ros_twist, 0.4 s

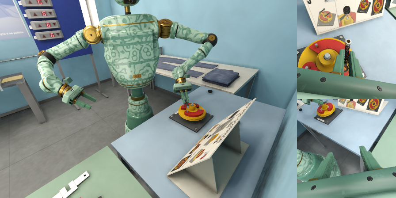R 387 -283 231, 21 79 -57, 96 -26 -1, 60. L 383 261 133, 77 -7 -64, -11 -99 -2, 11. Base. Camera 1058 -94 590, -85 15 -50, 21 97 -7

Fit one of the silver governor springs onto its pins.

right_twist: {linear: {x: 0.000, y: 0.000, z: 0.000}, angular: {x: 0.00, y: 0.00, z: 0.00}}
right_gripper: {position: 0.060}
left_twist: {linear: {x: -0.008, y: 0.001, z: -0.031}, angular: {x: -0.02, y: 0.00, z: -0.02}}
left_gripper: {position: 0.000}
cmd_vel: {linear: {x: 0.001, y: -0.001}, angular: {z: -0.001}}
